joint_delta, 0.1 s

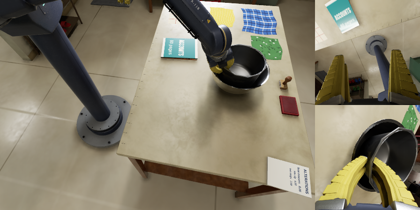R joints 98 -15 138 64 77 58 10, 817 -229 133, 38 26 -89, 91 7 41, 2. L joints 108 15 -93 113 -105 102 -141, 446 -21 370, 0 0 -100, -44 -90 0, 110. Camera 522 -770 758, -1 51 -86, 100 -6 -5

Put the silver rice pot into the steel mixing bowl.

R500500502503509496493498
